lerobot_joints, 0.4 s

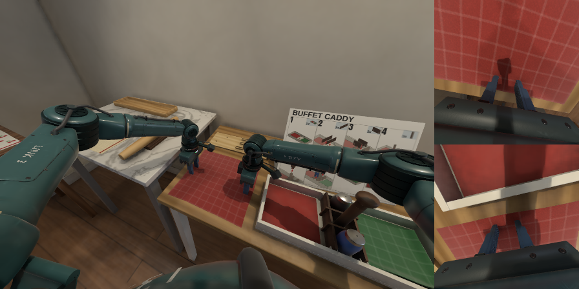R joints 82 15 -100 80 -95 77 -11, 487 -32 14, 0 0 -100, -98 21 0, 35. L joints 92 33 -115 76 98 -67 -61, 541 211 15, 0 0 -100, -98 22 0, 35. Torso joints 341. Base. Camera 114 17 503, 78 16 -61, 20 -98 0
{"right_j1.pos": 82.4, "right_j2.pos": 14.9, "right_j3.pos": -100.2, "right_j4.pos": 79.9, "right_j5.pos": -95.3, "right_j6.pos": 77.0, "right_j7.pos": -11.5, "right_grip.pos": 32, "left_j1.pos": 91.9, "left_j2.pos": 32.6, "left_j3.pos": -115.1, "left_j4.pos": 76.2, "left_j5.pos": 97.8, "left_j6.pos": -67.1, "left_j7.pos": -61.0, "left_grip.pos": 32, "t1.pos": 341.4, "forward.pos": 0.0, "left.pos": 0.0, "turn_left.pos": 0.0}

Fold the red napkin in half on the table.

{"right_j1.pos": 81.9, "right_j2.pos": 14.7, "right_j3.pos": -100.4, "right_j4.pos": 79.3, "right_j5.pos": -95.5, "right_j6.pos": 76.6, "right_j7.pos": -11.7, "right_grip.pos": 32, "left_j1.pos": 91.3, "left_j2.pos": 32.2, "left_j3.pos": -115.0, "left_j4.pos": 75.5, "left_j5.pos": 97.7, "left_j6.pos": -66.8, "left_j7.pos": -61.2, "left_grip.pos": 32, "t1.pos": 341.2, "forward.pos": 0.0, "left.pos": -0.2, "turn_left.pos": 0.0}
